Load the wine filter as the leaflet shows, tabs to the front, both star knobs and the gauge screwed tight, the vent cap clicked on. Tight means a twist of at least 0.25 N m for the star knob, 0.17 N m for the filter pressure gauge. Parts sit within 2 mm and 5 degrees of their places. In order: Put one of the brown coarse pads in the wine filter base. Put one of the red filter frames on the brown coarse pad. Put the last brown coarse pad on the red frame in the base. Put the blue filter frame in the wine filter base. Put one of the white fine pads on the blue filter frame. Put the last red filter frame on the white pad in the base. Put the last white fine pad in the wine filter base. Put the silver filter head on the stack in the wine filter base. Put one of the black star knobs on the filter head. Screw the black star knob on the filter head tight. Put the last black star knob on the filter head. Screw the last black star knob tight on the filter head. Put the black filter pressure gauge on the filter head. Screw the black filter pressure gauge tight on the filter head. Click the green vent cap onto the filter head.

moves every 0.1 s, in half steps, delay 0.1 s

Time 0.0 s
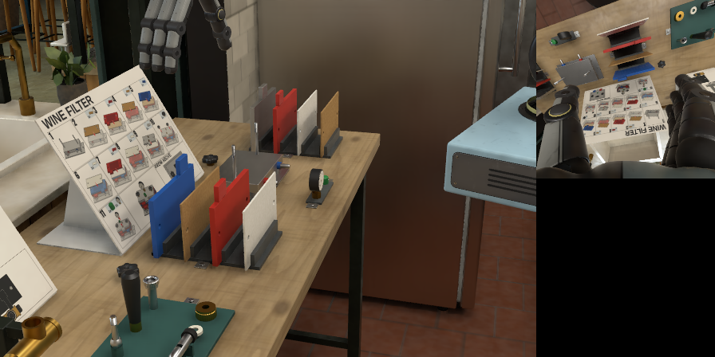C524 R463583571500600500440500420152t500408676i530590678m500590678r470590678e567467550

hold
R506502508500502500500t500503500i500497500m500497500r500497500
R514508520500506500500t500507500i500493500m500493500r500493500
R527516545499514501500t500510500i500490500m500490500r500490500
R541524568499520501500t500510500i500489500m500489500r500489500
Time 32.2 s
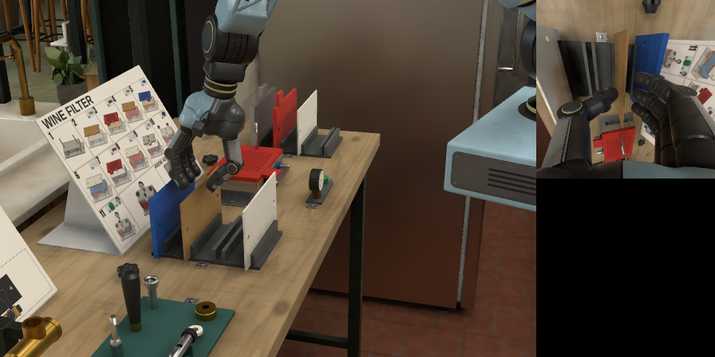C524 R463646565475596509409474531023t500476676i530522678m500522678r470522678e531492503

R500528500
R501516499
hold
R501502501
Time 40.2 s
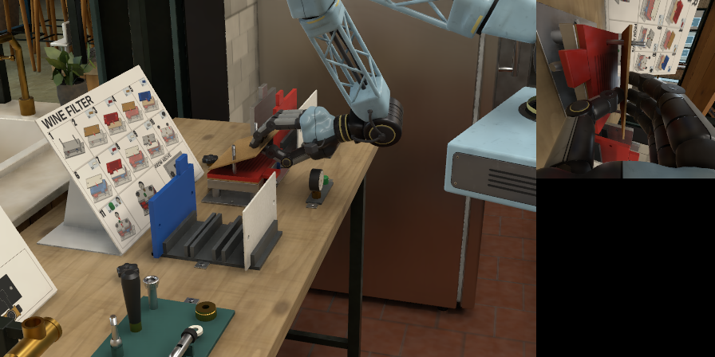C524 R494652632409526531475404508000t500487675i530508678m500508677r470507678e511535572

hold
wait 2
R500502500499500499500t500521489i500487494m500489495r500487494
R500502500498500496500t500507497i500495498m500496499r500495498
R500502500495500488500t500499500i500501500m500501500r500501500
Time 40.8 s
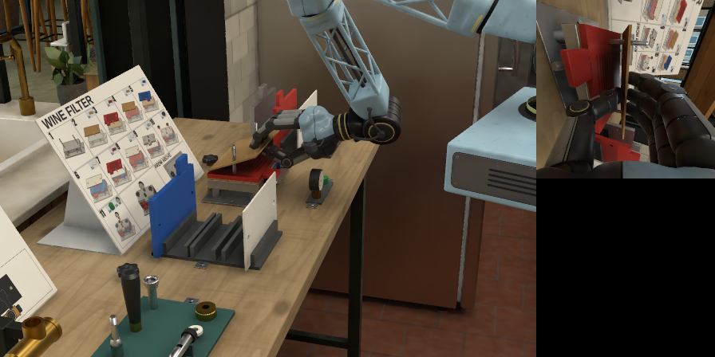C524 R494652632409528531474404509000t500487675i530508678m500508677r470508678e511534571

R500502500493500478500
R500502500491500471500i500501500m500501500r500501500
R501504499490500469500t500500499i500501500m500501500r500501500
R507502498490500472500t500498500i500503500m500503500r500503500
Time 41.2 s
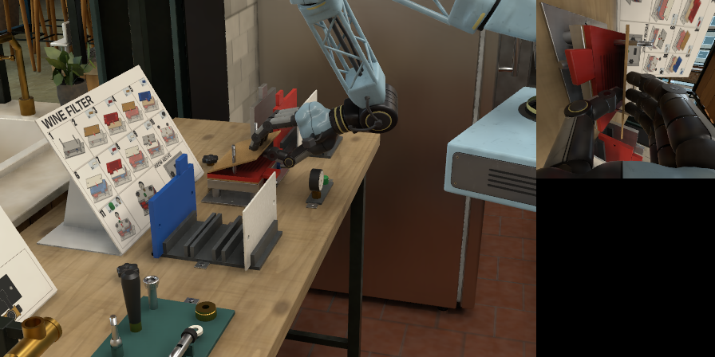C524 R494653632414542529460409513002t500485675i530510678m500509678r470509678e512526564

R514498496493500478500t500493500i500509500m500509500r500509500
R519498493496500486500t500488500i500513499m500513500r500514499
R524496492497502492500t500487500i500514500m500513500r500514500
R522484490497502489500i500509500r500509500
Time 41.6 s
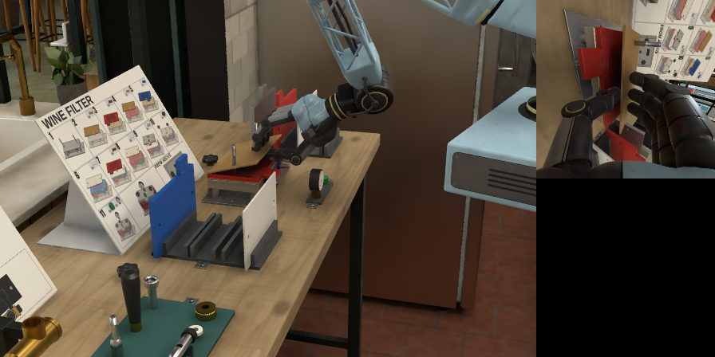C524 R497654631420554527448416517018t500477675i530519678m500519678r470519678e514520560

R521466489495500485500
R515444486493498478500t500498500
R509430484490500472500t500501500
R499424477490500469500
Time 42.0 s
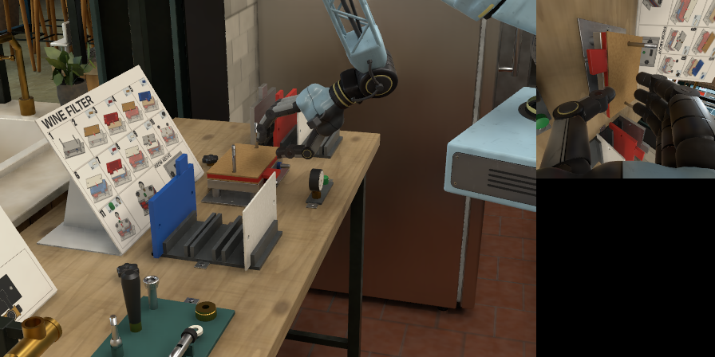C524 R501646628427564525439423520032t500470675i530525678m500525678r470525678e521504551

R484430467488500468500t500502500
R465440461488500465500
R448456456490500467500
R438470450491500471500
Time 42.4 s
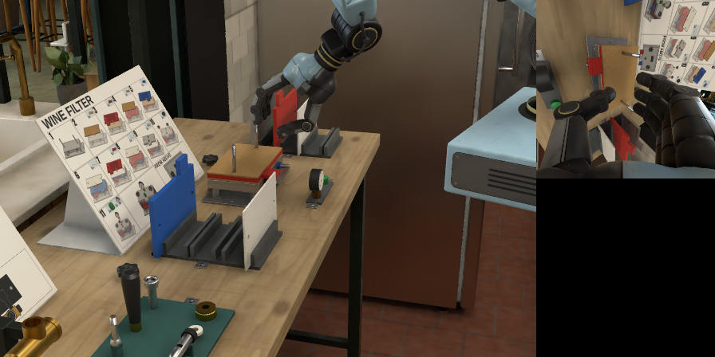C524 R497633621443580519424440526030t500472675i530526678m500525678r470526678e536485537

R433480449491500474500e525474450
R436482451493500475500e508490451
R442486454493500475500e493504448
R441486452493500478500e478518440
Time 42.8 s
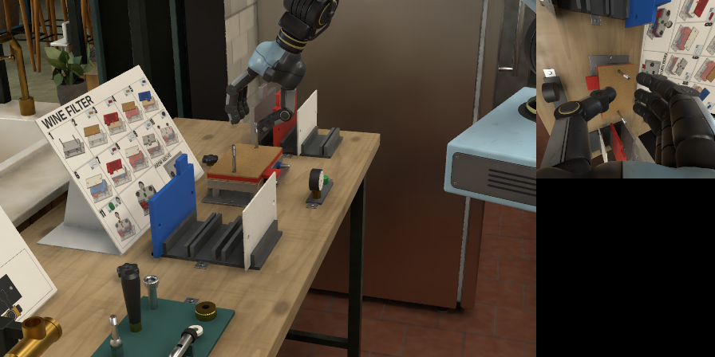C524 R485629611459590514415457529030t500472675i530526678m500525678r470526678e539482527

R439486451492500476500e463534430
R435486447490500475500e453546423
R433488440491500474500e452554422
R426494429493500475500e455560425
